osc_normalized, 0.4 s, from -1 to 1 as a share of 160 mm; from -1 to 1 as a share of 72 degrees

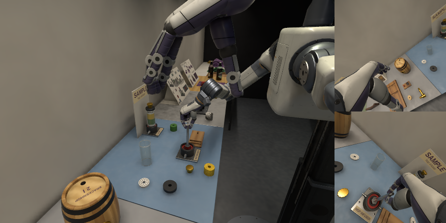R 457 -17 174, 0 -1 -100, 99 13 0, 0, tips 15 36 124, 16 57 125, 7 45 63, -10 43 56, -22 42 51. L 331 470 532, 0 0 -100, -100 0 0, 96, tips 15 12 123, 21 -106 124, 4 -106 125, -13 -107 122, -28 -104 102. Base. Camera 283 722 608, 32 -85 -42, -94 -34 -4

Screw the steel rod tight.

[-0.005, -0.001, 0.001, 0.000, 0.000, 0.000, 0.86, -0.035, -0.189, 0.066, -0.038, 0.177, 0.064, 0.000, 0.000, 0.000, 0.000, 0.000, 0.000, 0.000, 0.000, 0.000, 0.000, 0.000, 0.000, 0.000, 0.000, 0.000, -1.00, 0.000, 0.000, 0.000, 0.000, 0.000, 0.000, 0.000, 0.000, 0.000, 0.000, 0.000, 0.000, 0.000, 0.000, 0.000, 0.000, 0.000, 0.000]
